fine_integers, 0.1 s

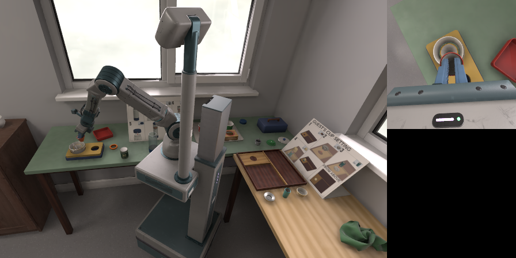R 622 165 137, 48 14 -86, 28 -96 0, 11. Base. Camera -393 771 917, 34 -75 -56, -89 -46 7
62202,16464,13745,-29323,-4222,-7891,1119,0,0,0

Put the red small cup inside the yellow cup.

63085,17663,11835,-29223,-4446,-7873,1623,0,2,-2
